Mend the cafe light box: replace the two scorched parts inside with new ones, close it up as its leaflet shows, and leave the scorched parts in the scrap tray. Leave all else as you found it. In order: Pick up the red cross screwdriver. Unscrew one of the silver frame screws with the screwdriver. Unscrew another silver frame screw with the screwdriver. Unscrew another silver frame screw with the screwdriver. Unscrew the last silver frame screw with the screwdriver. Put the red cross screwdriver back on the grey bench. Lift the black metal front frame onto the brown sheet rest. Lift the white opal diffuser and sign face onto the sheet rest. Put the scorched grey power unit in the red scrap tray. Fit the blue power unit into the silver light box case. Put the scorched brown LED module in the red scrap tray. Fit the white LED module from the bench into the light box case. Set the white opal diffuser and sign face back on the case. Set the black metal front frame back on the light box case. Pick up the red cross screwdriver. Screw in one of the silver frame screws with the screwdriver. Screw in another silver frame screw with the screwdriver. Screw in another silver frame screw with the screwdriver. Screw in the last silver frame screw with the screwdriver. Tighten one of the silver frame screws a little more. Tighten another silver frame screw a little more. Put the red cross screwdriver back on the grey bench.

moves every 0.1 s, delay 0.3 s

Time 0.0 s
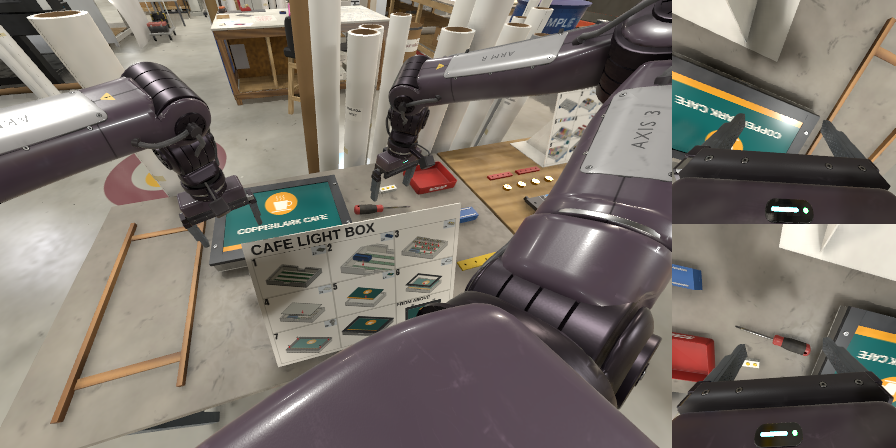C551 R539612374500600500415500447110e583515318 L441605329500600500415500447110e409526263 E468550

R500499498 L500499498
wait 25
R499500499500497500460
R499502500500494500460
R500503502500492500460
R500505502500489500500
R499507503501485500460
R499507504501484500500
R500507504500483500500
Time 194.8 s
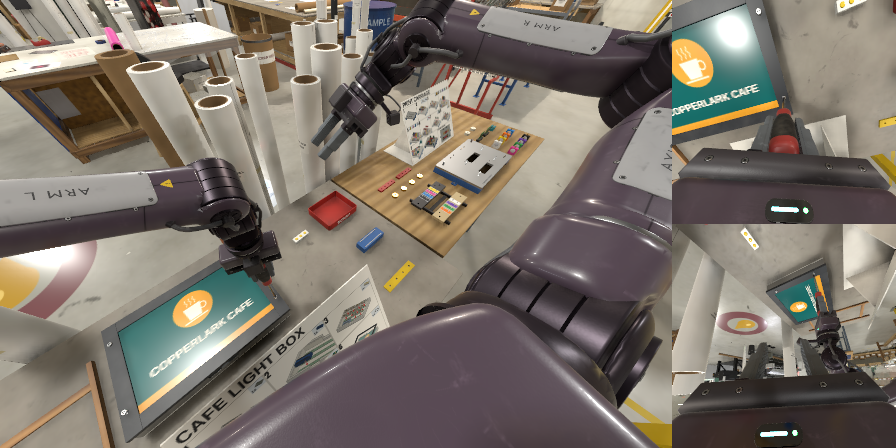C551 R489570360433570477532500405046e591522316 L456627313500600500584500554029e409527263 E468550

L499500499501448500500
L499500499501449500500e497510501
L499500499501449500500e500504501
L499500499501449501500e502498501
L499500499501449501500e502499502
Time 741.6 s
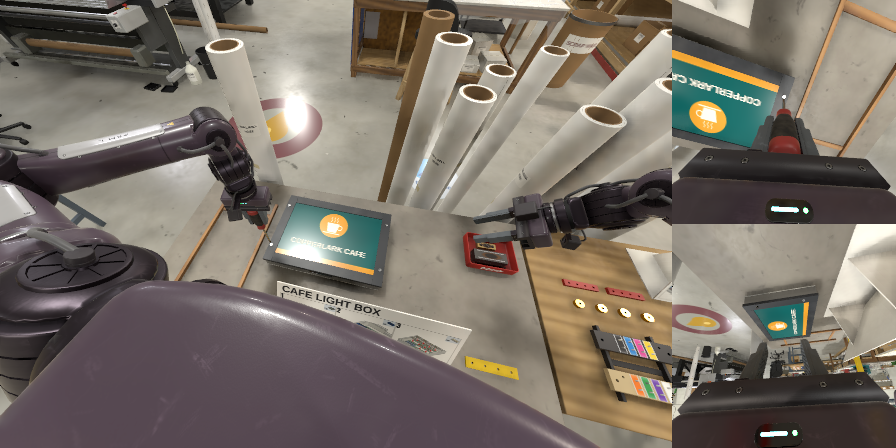C558 R585619323433571522469499405047e626557232 L443640341500600500400500497029e386556298 E523557

L500500498
L500501498
L499503498
L499505499
L500505499
L500505498
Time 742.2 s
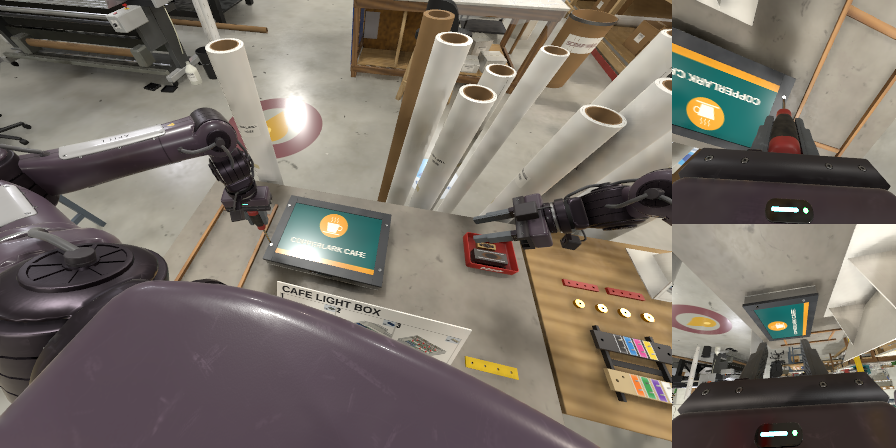C558 R585619323433571522469499405047e626557232 L443641341499600500400499496029e386556298 E523557

L500504498
L500503499
L500501499501504500500
L500500499501509500500
L500500500500517499500
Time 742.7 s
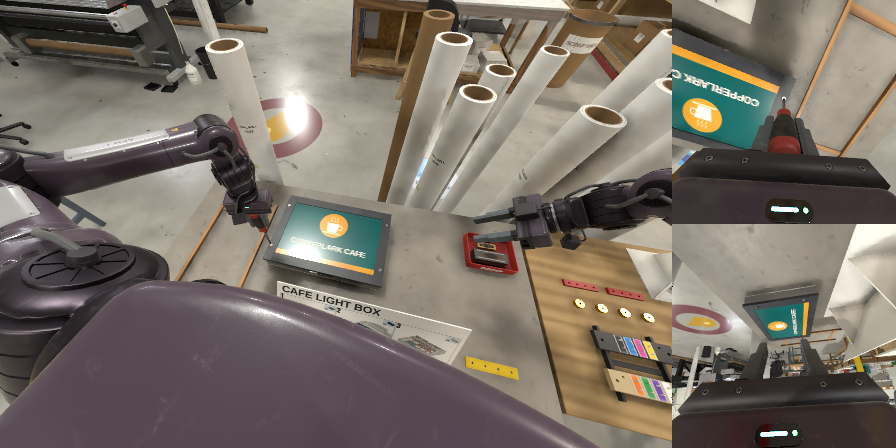C558 R585619323433571522469499405047e626557232 L443643341499600500400499496029e386557299 E523557

L499500500500524499500
L500500500501531500500
L500499500501538500500
L501499500501545500500
L501499500501549500500
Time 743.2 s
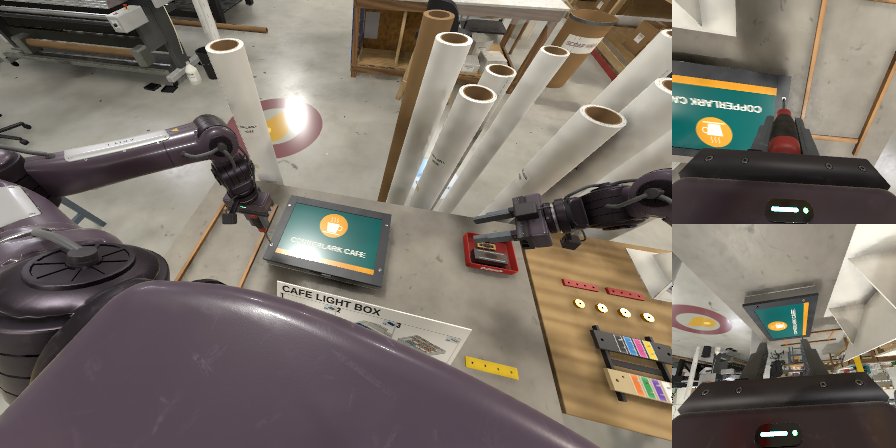C558 R585619323433571522469499405047e626557232 L443644341500600500406500533029e386557299 E523557

L501499500501551500500
L501499500501552499500
L501499500501551499500
L501499500501551499500
L502499500501552499500
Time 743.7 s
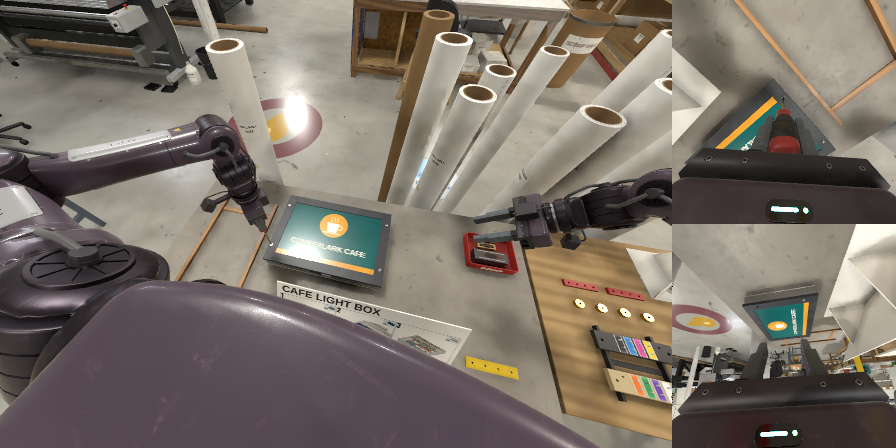C558 R585619323433571522469499405047e626557232 L443644342500600500469500595029e386558299 E523557

L502499499501551499500
L502499499501551499500
L502499499501552499500
L502499499501552499500
L501499499501551499500
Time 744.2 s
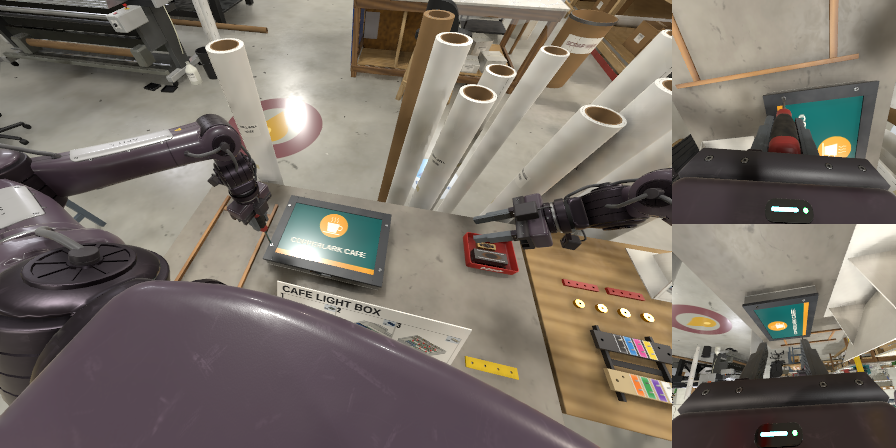C558 R585619323433571522469499405047e626557232 L443644342499600499569501572029e387558300 E523557

L501499499501551498500
L501500499500551498500
L501500499500551499500
L501499498501552499500
L501499498501552499500
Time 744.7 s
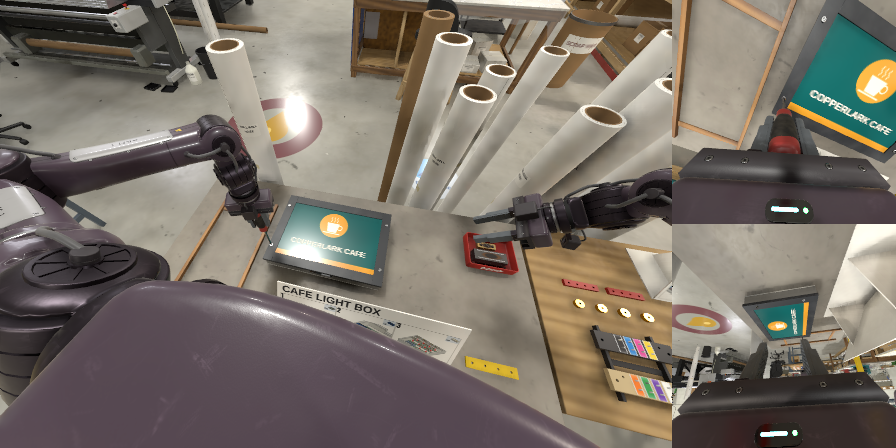C558 R585619323433571522469499405047e626557232 L443644342499600499600501493029e387558300 E523557

L501499499500551499500
L501500499500551499500
L500500498500551499500
L500500498500547499500
L500500499500542499500
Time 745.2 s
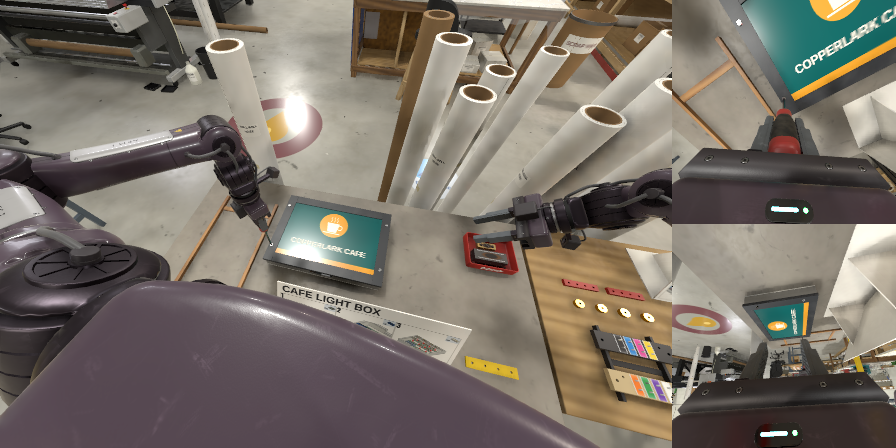C558 R585619323433571522469499405047e626557232 L443644342499600500549500413029e387558300 E523557

L500500499500535499500
L500500499500528499500
L500500498500520499500
L500500498500512499500
L500500498500506499500
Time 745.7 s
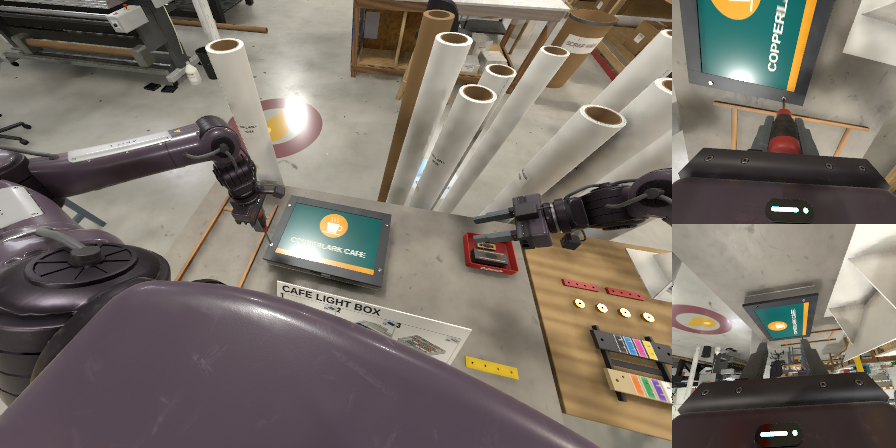C558 R585619323433571522469499405047e626557232 L443644341499600500478500402029e386558299 E523557

hold
hold
L500496499
L500493499
L500490499
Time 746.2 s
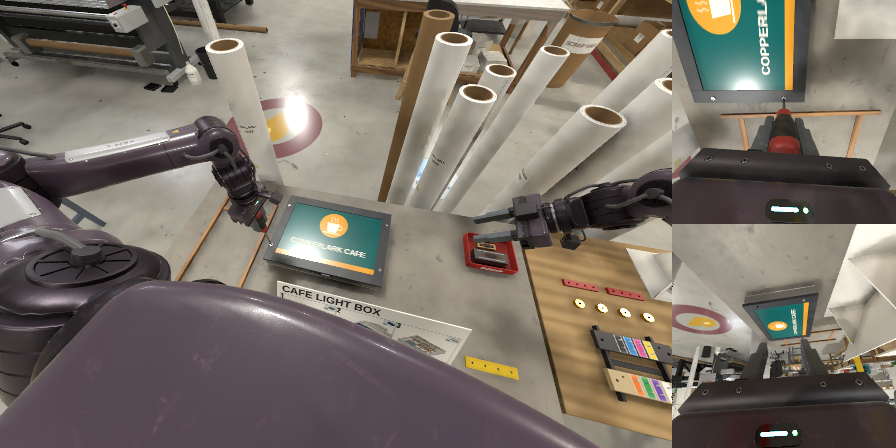C558 R585619323433571522469499405047e626557232 L443644341499600500467500406029e386557299 E523557

L500490499500499500500
L500493499500496500500
L500497499500491500500
L501499499500483500500
L501499499500476500500
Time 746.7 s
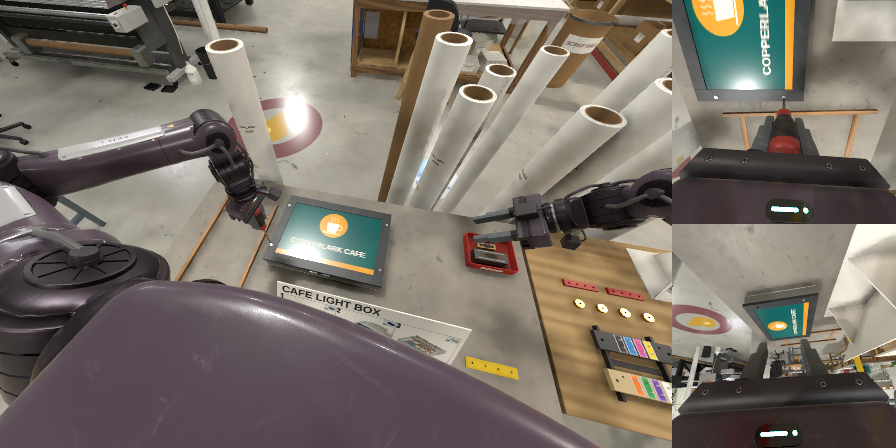C558 R585619323433571522469499405047e626557232 L443640341500600500471500404029e386556298 E523557

L500499499501468500500
L500500499501462500500
L501499498500456500500
L501499499500451500500
L501499499500449500500
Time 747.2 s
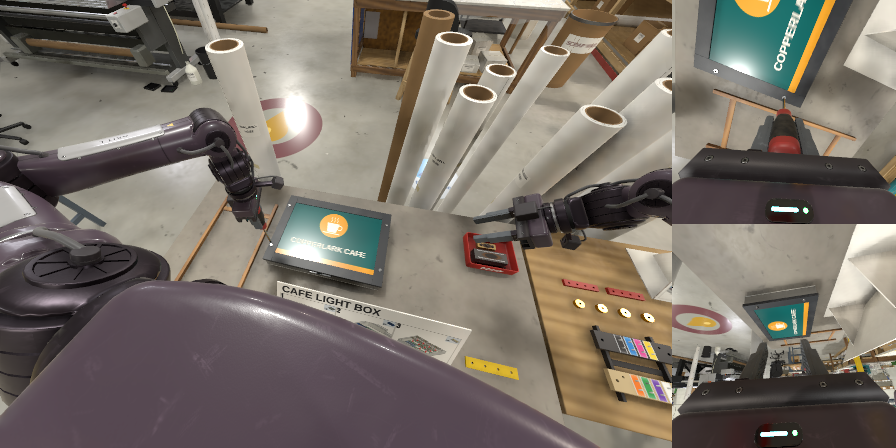C558 R585619323433571522469499405047e626557232 L443640341500600500520500402029e386557298 E523557

L500499499500448500500
L500499499500448500500
L500499499500449500500
L499499499500449500500
L499499499500449500500
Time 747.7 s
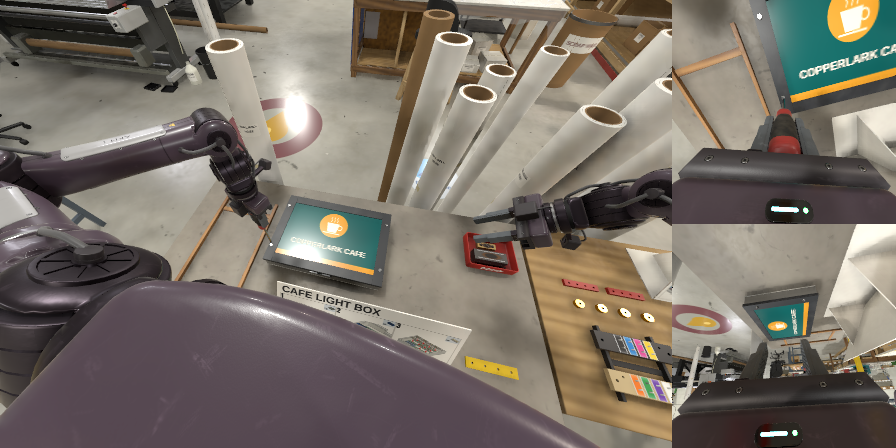C558 R585619323433571522469499405047e626557232 L444640342500600500595500470029e386558298 E523557

L499499499500449500500
L500499499500448500500
L500499499500448500500
L499499499500449500500
L499499499500449500500e502499503
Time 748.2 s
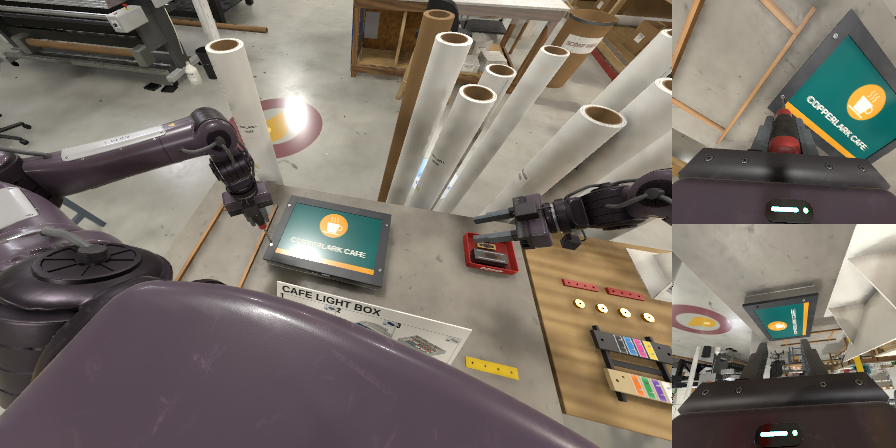C558 R585619323433571522469499405047e626557232 L443640342500600500578500562029e386558298 E523557

L499499499500449500500
L500499499500449500500
L500500498500449500500
L499499499500449500500
L499499498500449500500
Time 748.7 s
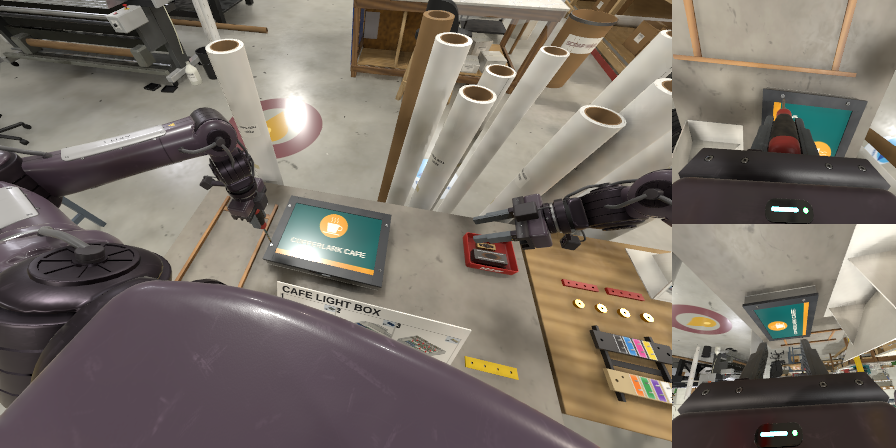C558 R585620323433571522469499405047e626557232 L443640342500600500502500600029e386558298 E523557

L499499498500448500500
L500499498500449500500
L500499498500453500500
L500499498500458500500
L499499498500465500500
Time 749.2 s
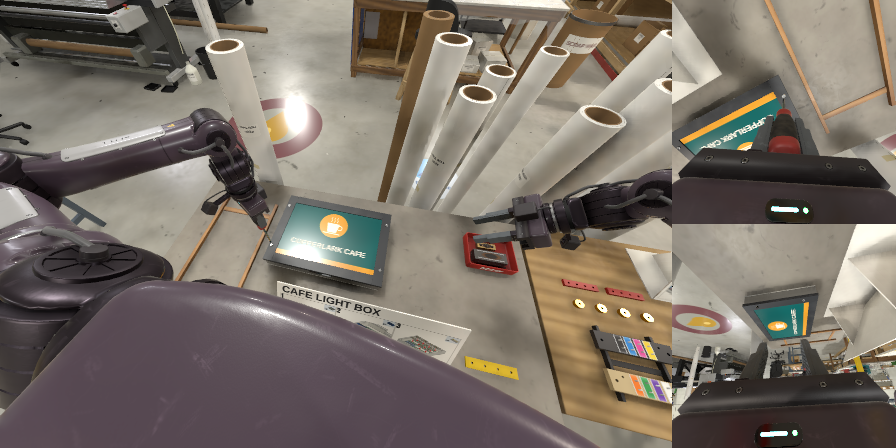C558 R585620323433571522469499405047e626557232 L443640342500600500413500550029e386558298 E523557

L499499498500472500500
L500499499500481500500
L500499499500488500500
L500499498501494500500
hold
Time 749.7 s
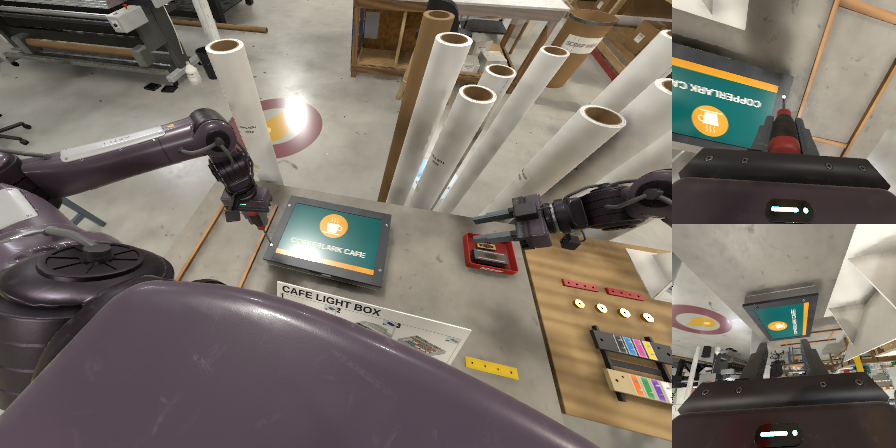C558 R585620323433571522469499405047e626557232 L443640342500600500400500501029e386558298 E523557

L500499498500500500500
hold
hold
L500500499
L500502498
L499504497
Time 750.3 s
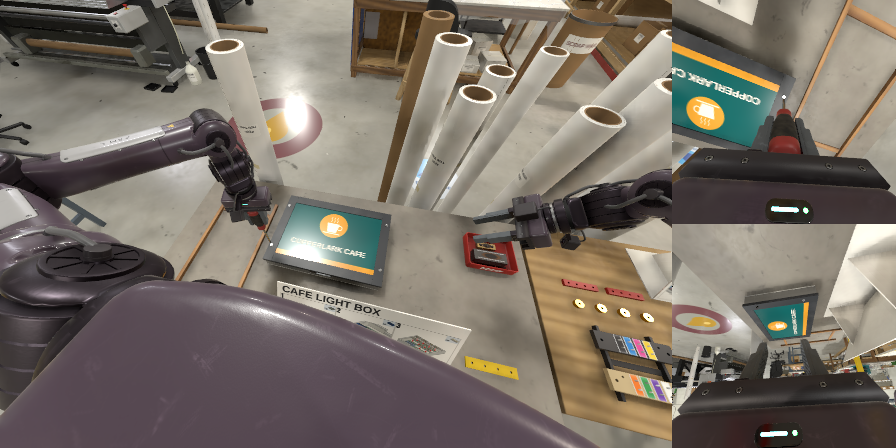C558 R585620323433571522469499405047e626557232 L443640341500600500400500495029e386558298 E523557

L499505497
L500505498
L500505499
L500505499
L500504499
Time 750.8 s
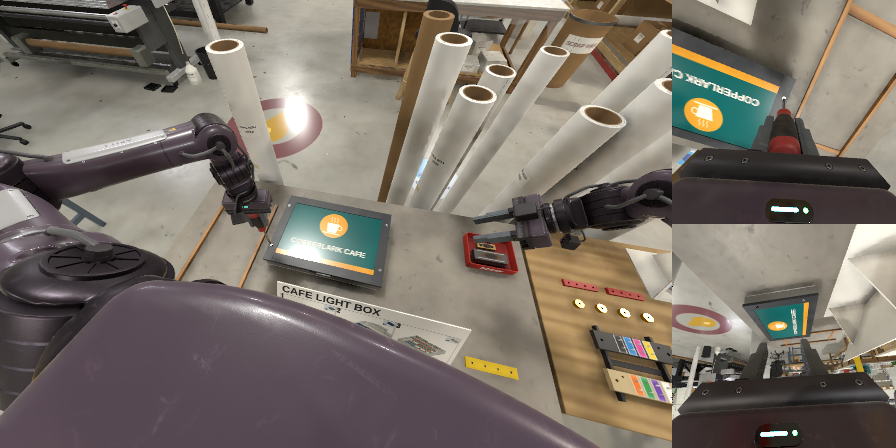C558 R585620323433571522469499405047e626557232 L443643341500600500400500495029e386558298 E523557

L500503499500504500500
L499503499500510500500
L499503500500517499500
L499503500500523499500
L500503500500532500500
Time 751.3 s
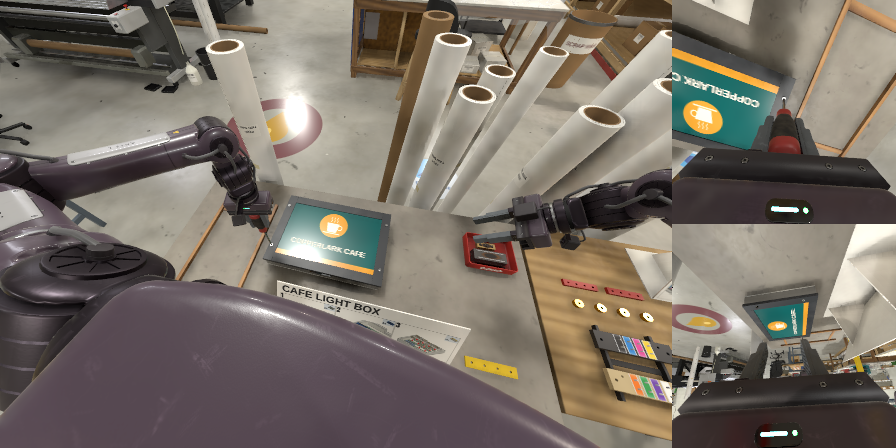C558 R585620323432570522469499405047e626557233 L443644342499600501400499506029e386559299 E523557

L500502500500539500500
L500502500500545500500
L500502500501550500500
L500503500501551500500
L500503500501552499500
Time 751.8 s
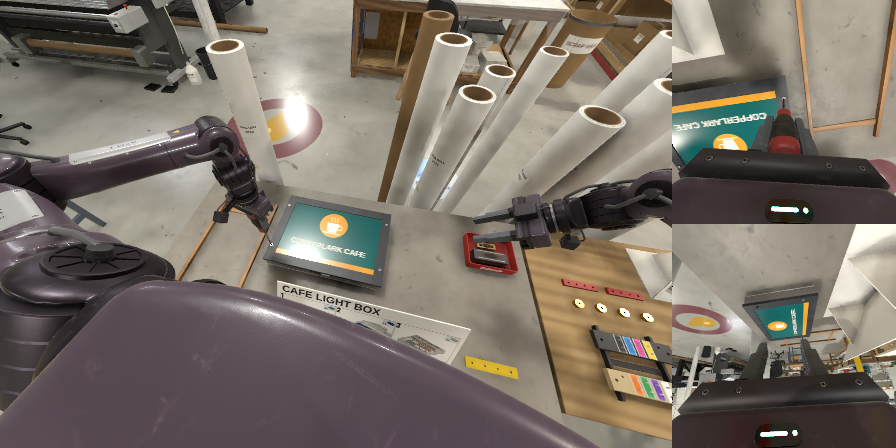C558 R585620323432571522469499405047e626557233 L443644342500600500421500562029e386559299 E523557

L501503500501552499500e501498503
L501503500501552500500
L501503500500552499500
L500503500500552499500
L501503500501552499500
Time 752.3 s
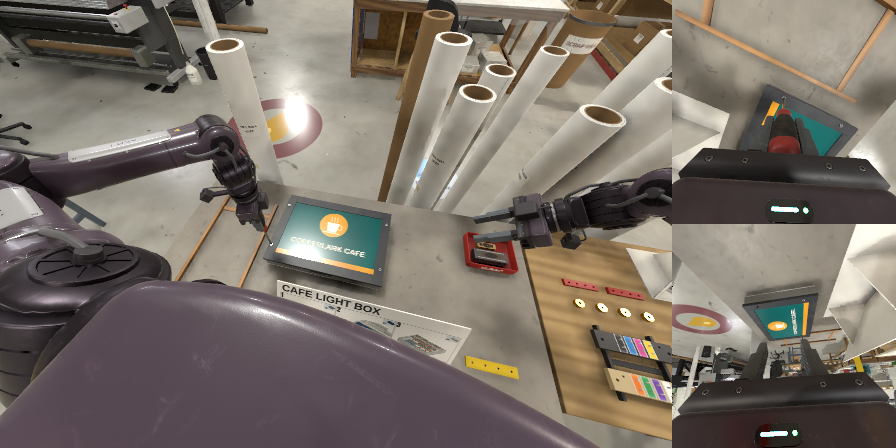C558 R585619323433571522469499405047e626557233 L443643342499600500507500600029e387558300 E523557

L501503499501552499500
L501503499501552499500
L501503499501552499500
L501503499500552499500
L501503499500552499500
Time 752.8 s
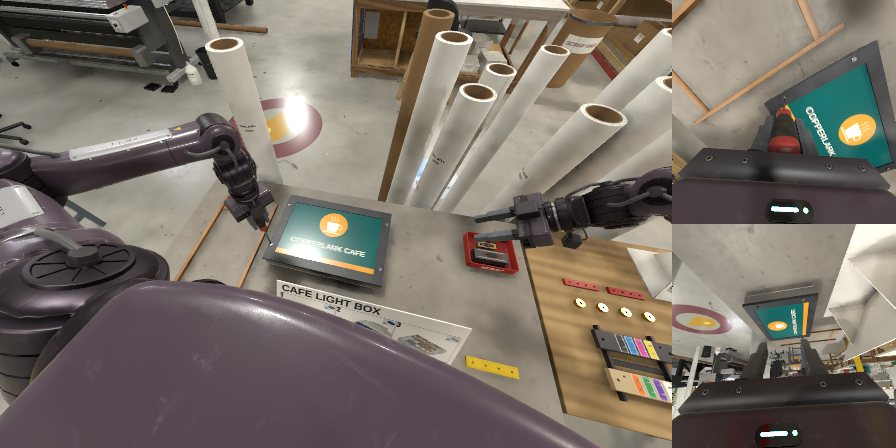C558 R585619323433571522469499405047e626557233 L443643342499600500587501549029e387558300 E523557

L500503499500552498500
L500503498500552498500
L500503498500552499500
L500503498500552499500
L500503499500552499500
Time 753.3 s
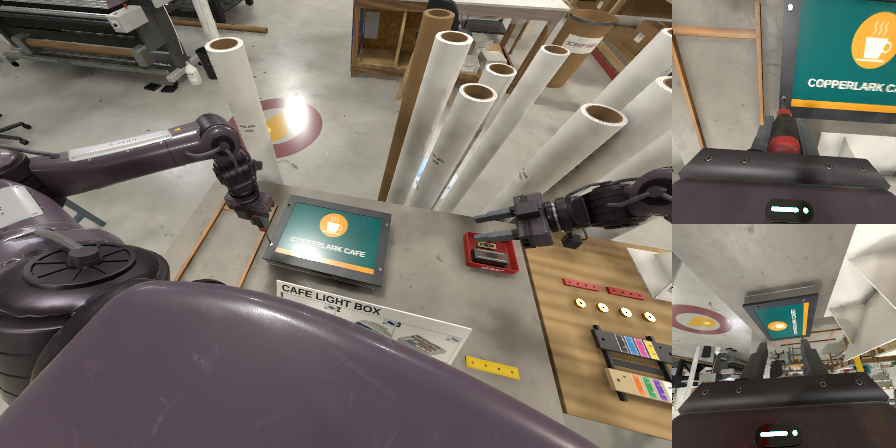C558 R585619323432571522469499405047e626557233 L443643342499600500590501455029e386558300 E523557

L500502499500551499500
L500503498500547499500
L500503498500543499500
L500503498500536499500
L500503499500528499500
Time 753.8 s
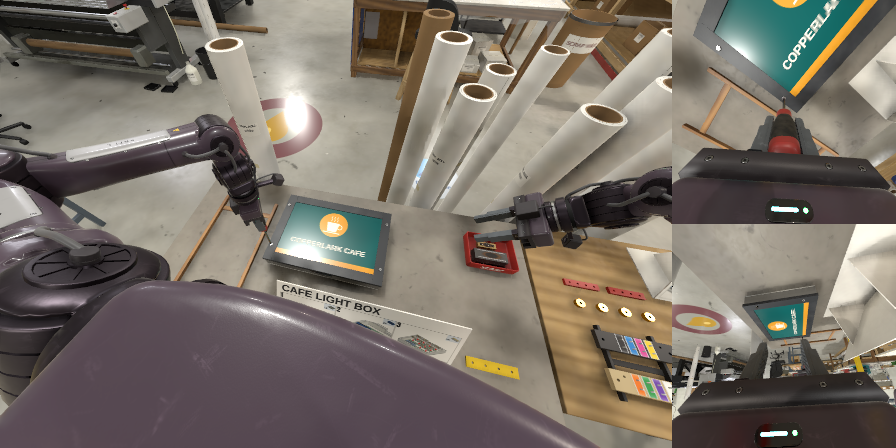C558 R585619323432571522469499405047e626557232 L443643342499600500516500401029e386557299 E523557

L500503499500520500500
L501503499500513500500
L500503499500507499500
hold
hold
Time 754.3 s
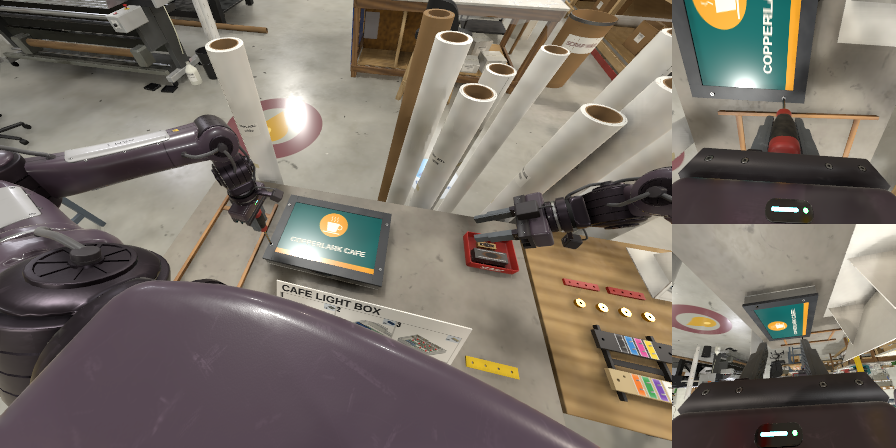C558 R585619323432571522469499405047e626557233 L443643342499600500469500405029e386558299 E523557

hold
L501499499
L501495499500500500500
L501491499e501496502
L500489498
L499492497500496500500
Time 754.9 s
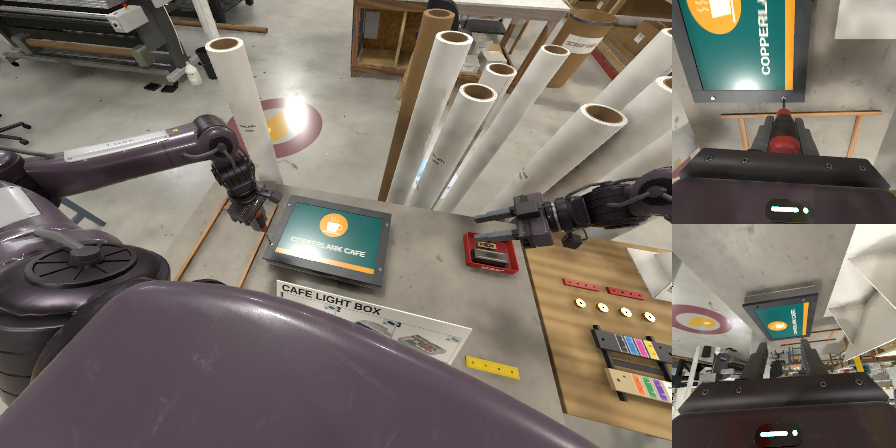C558 R585619323433571522469499405047e626557232 L443643341499600500467500406029e386557299 E523557

L499497498500490500500
L500499499500483500500
L500500499500476500500
L500500499500469500500
L500499499500462500500
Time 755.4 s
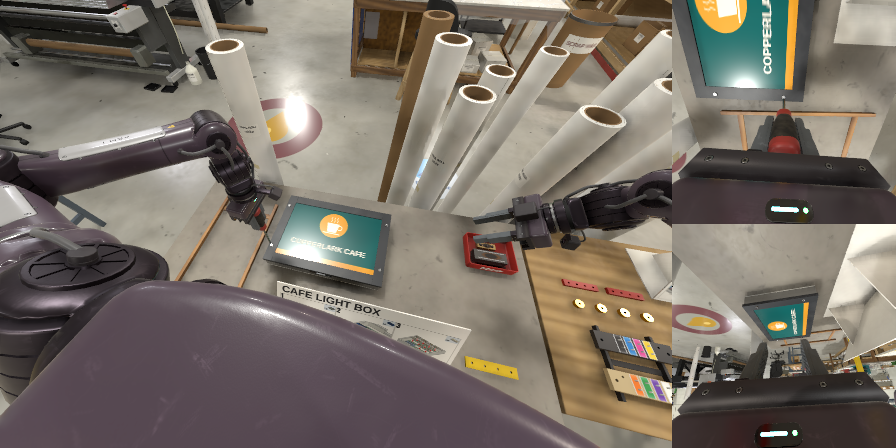C558 R585620323433571522469499405047e626557232 L443641341500600500477500403029e386557299 E523557

L501499499501455500500
L501499499501451500500
L501499498500449500500
L501500499500448500500
L501500500500449500500
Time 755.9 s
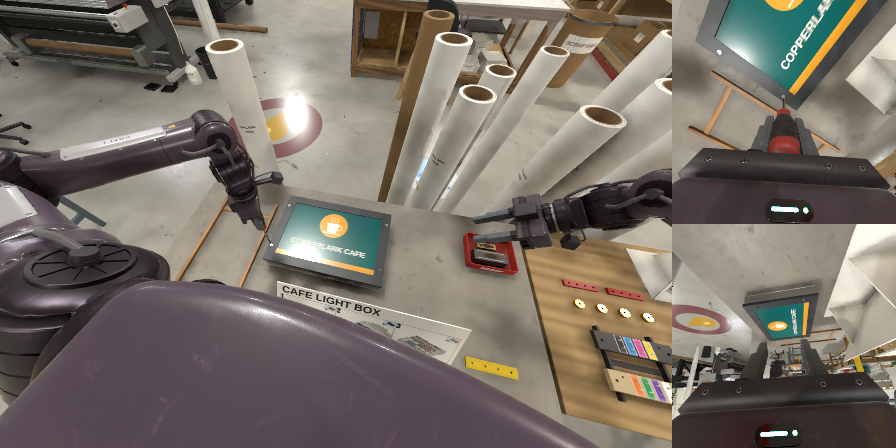C558 R585620323433571522469499405047e626557232 L443641341500600500554500416029e386557298 E523557

L500499500500449500500
L499498499501449500500
L499499498501449500500
L499499499500448500500
L500498499500448500500
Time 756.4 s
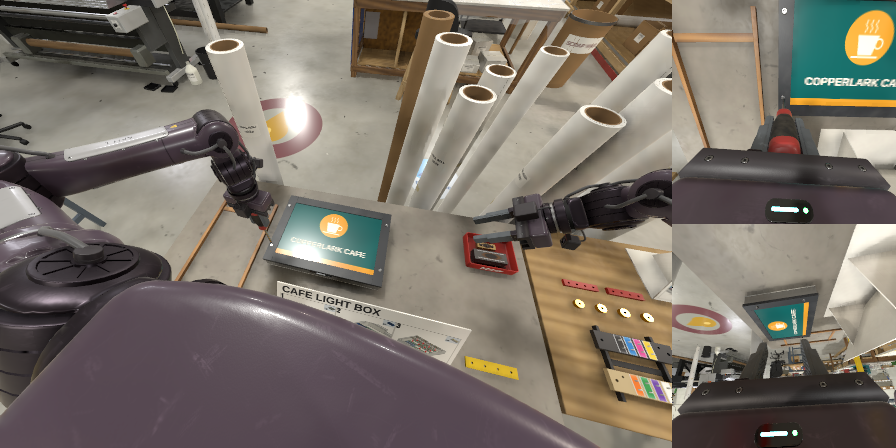C558 R585620323433571522469499405047e626557232 L444641342500600500599500489029e386558298 E523557

L500499499500449500500
L499500499500449500500
L499499499500448500500
L499499499500449500500
L500499499500449500500
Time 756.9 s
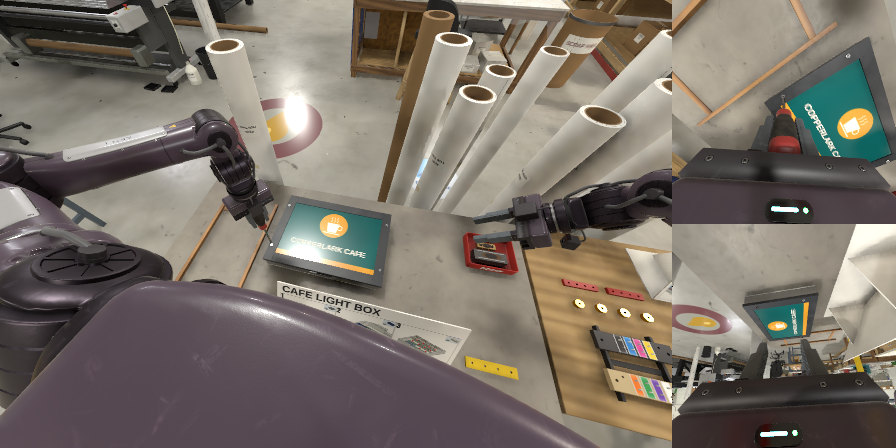C558 R585620323433571522469499405047e626557232 L443641342500600500557500582029e386558298 E523557

L500499498500449500500e501499503
L499499498500449500500
L499498499501448500500
L499499498500448500500
L500499499500450500500
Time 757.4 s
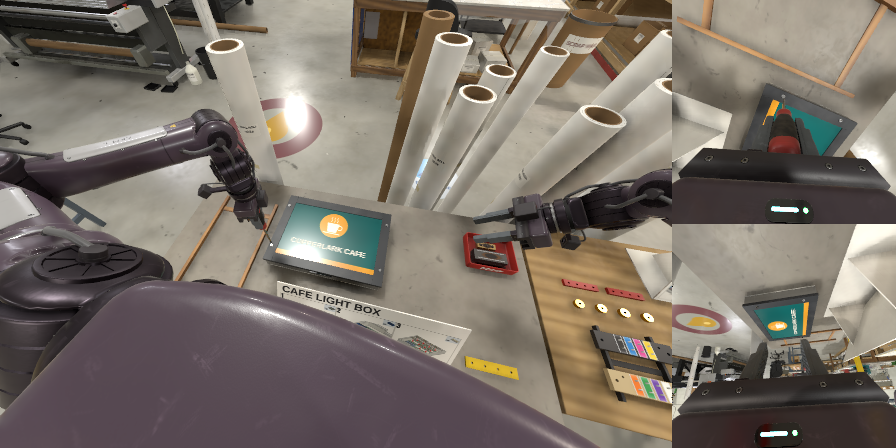C558 R585619323433571522469499405047e626557232 L443640342500600500473500596029e386557298 E523557

L500500499500453500500
L500499498500458500500
L500499498500465500500
L499499498500472500500
L499499498501481500500
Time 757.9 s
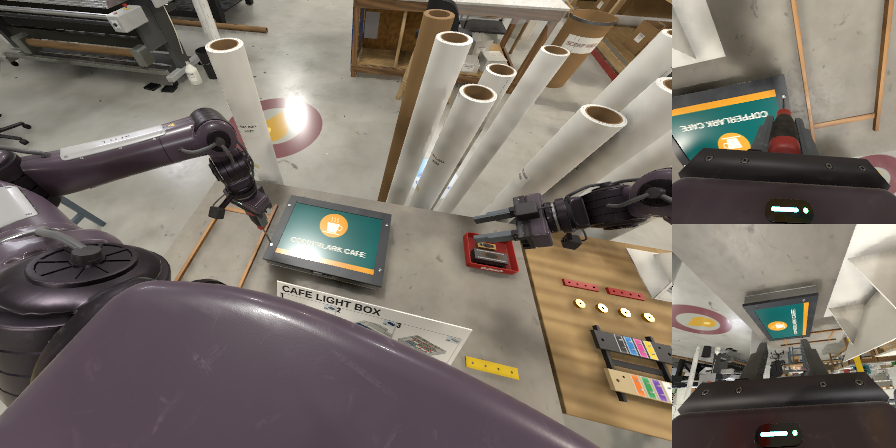C558 R585619323433571522469499405047e626557232 L443640342499600500406499535029e386557298 E523557

L500499498501488500500
L500499498500494500500
hold
hold
hold
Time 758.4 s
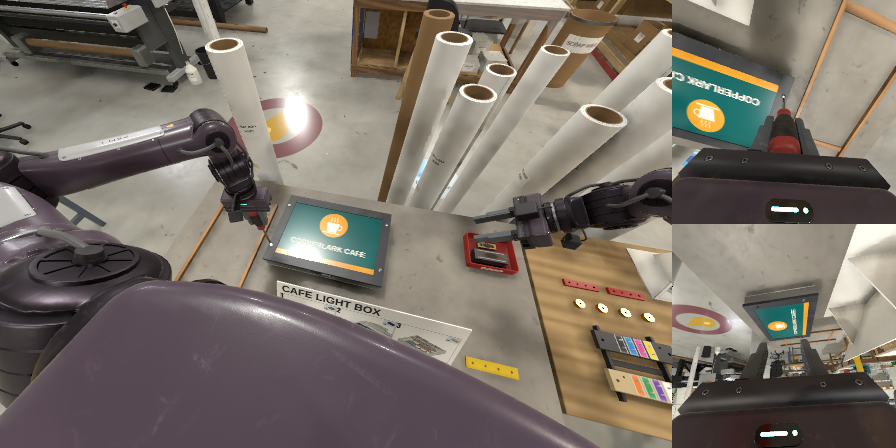C558 R585619323433571522469499405047e626557232 L443640341499600501400499496029e386557298 E523557

hold
hold
L499500499
hold
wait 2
L501500498
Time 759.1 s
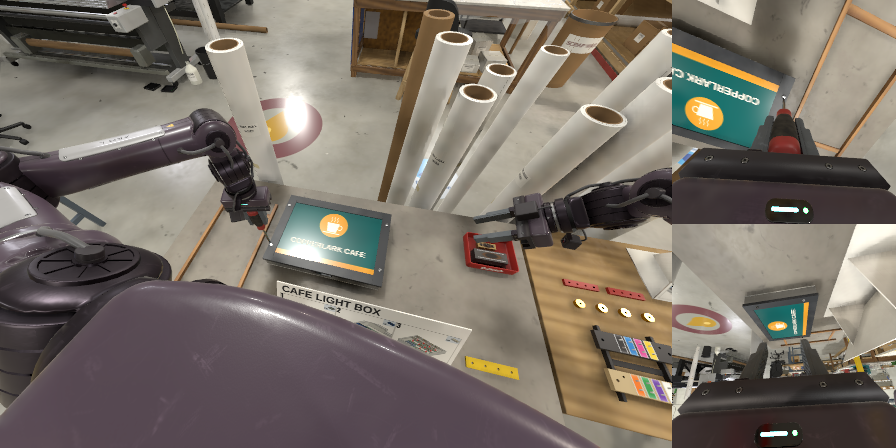C558 R585619323433571522469499405047e626557232 L442641341499600500400499496029e386557298 E523557

L501501498
L501503498
L501505499
L501505499
L500504498
L499504498
L499503499
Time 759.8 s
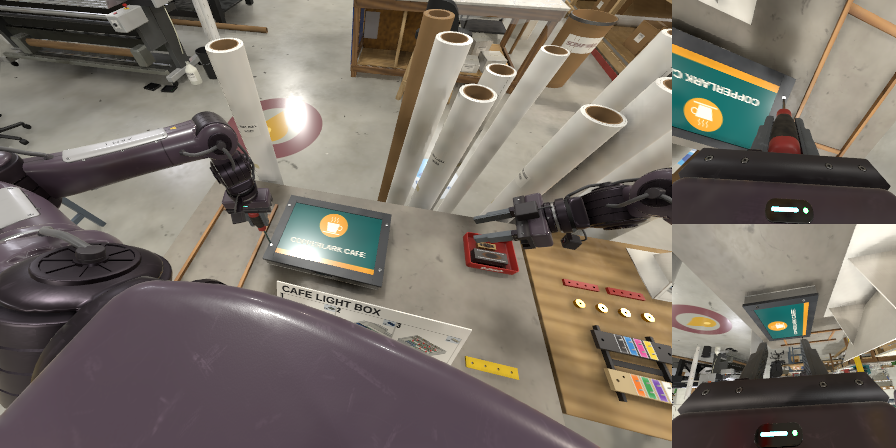C558 R585619323433571522469499405047e626557232 L443643341499600500400499496029e386558299 E523557

L499503499500504499500
L499503499500509499500
L500503500500517500500
L500503501500524500500
L500503501500532499500
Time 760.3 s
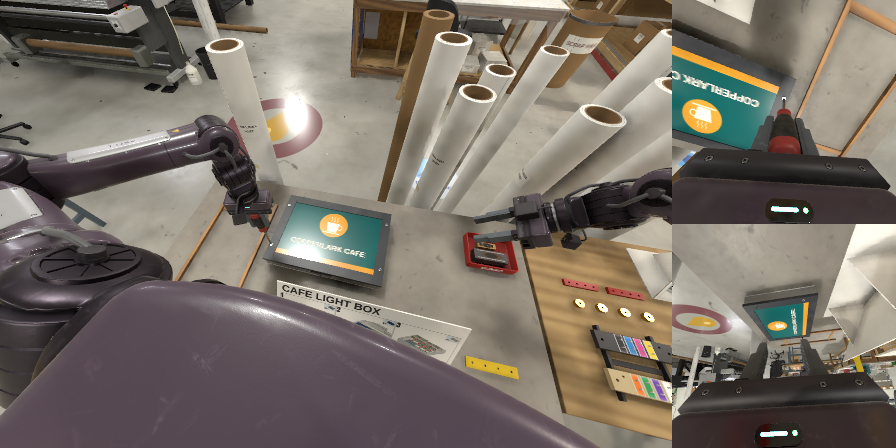C558 R585619323432570522469499405047e626557233 L443644342500600500400500502029e386558299 E523557

L500503500501539499500
L500502500501545499500
L500502500501550499500
L501502500501551500500
L501502500501552500500
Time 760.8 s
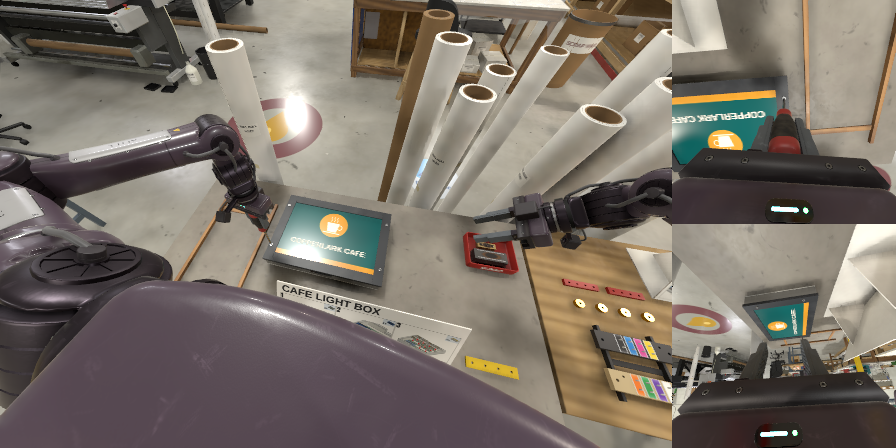C558 R585619323432571522469499405047e626557233 L443644342500600499422500562029e386559299 E523557

L501502501501552499500
L501502501501552499500
L501502500501552499500
L501503500501552499500
L502502500501552499500e500496500
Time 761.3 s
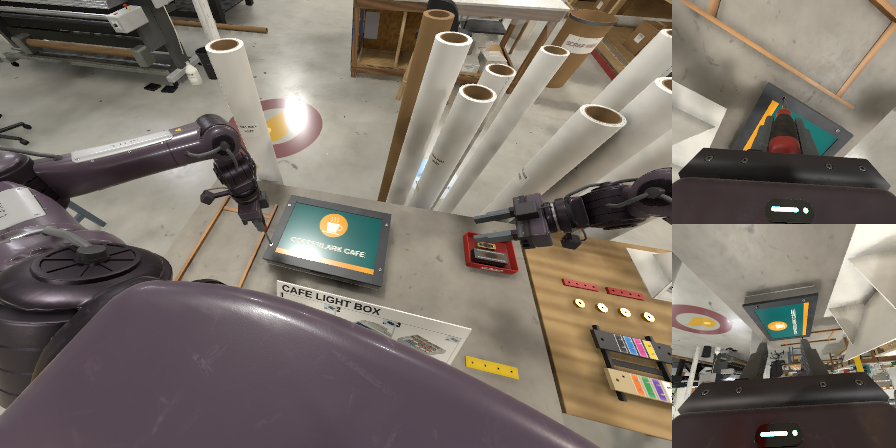C558 R585619323432571522469499405047e626557233 L443644342499600499507501600029e387559300 E523557

L502502500501552498500
L502502500501552498500
L502502499501552498500
L502502499501552498500
L501502499501552498500
